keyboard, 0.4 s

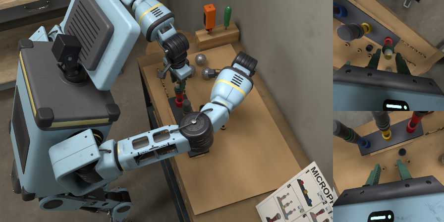R 119 1151 806, -39 92 -9, -21 1 98, 46. L -26 1129 887, 0 100 0, -60 0 80, 41. Base. Camera 1291, -5 83 56, 100 6 0

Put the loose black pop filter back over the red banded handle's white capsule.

L> r21 k1
